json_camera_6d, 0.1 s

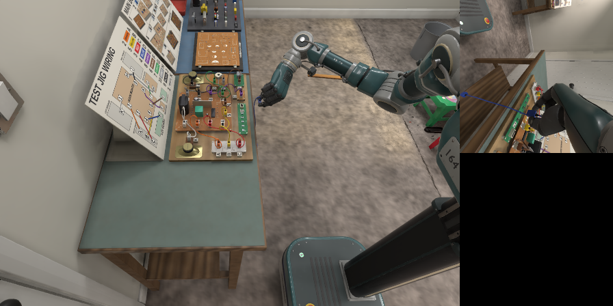R 109 -182 958, -73 39 56, 2 83 -56, 3, tips 16 34 124, 17 59 126, 7 45 63, -11 43 56, -22 42 51. Base. Camera 1550, 1 -57 -82
{"arm": {"position": [0.109, -0.182, 0.958], "rotation": [0.684, 0.394, 0.614, 0.020, 0.831, -0.556], "gripper": 0.003, "thumb": [0.016, 0.034, 0.124], "index": [0.017, 0.059, 0.126], "middle": [0.007, 0.045, 0.063], "ring": [-0.011, 0.043, 0.056], "little": [-0.022, 0.042, 0.051]}, "base": [0.000, 0.000, 0.000]}

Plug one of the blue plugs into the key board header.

{"arm": {"position": [0.104, -0.183, 0.959], "rotation": [0.683, 0.392, 0.616, 0.019, 0.833, -0.552], "gripper": 0.000, "thumb": [0.018, 0.048, 0.120], "index": [0.018, 0.044, 0.120], "middle": [0.007, 0.045, 0.063], "ring": [-0.011, 0.043, 0.055], "little": [-0.021, 0.041, 0.052]}, "base": [0.000, 0.000, 0.000]}
